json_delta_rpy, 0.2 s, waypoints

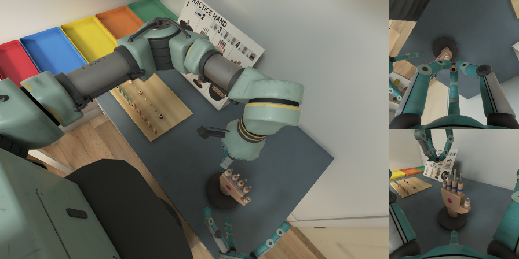R 357 -147 164, 76 64 0, 56 -66 -50, 142, tips 0 -109 127, 96 55 129, -96 55 129. L 420 -20 232, 0 1 -100, 25 97 1, 11, tips 0 13 147, 12 -7 146, -13 -7 147. Base. Camera 199 -54 690, 38 29 -88, 75 -65 11

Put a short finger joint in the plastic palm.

{"right": {"position": {"x": 0.1, "y": 0.3, "z": 0.2}, "rotation": {"roll": -0.1, "pitch": 0.0, "yaw": 0.0}, "thumb": {"thumb_x": 0.0, "thumb_y": -0.1, "thumb_z": -0.1}, "index": {"index_x": -0.3, "index_y": -0.2, "index_z": 0.3}, "middle": {"middle_x": 0.3, "middle_y": -0.2, "middle_z": 0.3}}, "left": {"position": {"x": -0.1, "y": -32.3, "z": -15.1}, "grip": 0.00, "thumb": {"thumb_x": 0.0, "thumb_y": -8.0, "thumb_z": -3.9}, "index": {"index_x": -9.8, "index_y": 5.0, "index_z": -5.5}, "middle": {"middle_x": 9.9, "middle_y": 5.9, "middle_z": -5.3}}, "base": {"forward": -0.4, "left": -0.2, "turn_left": 0.0}}
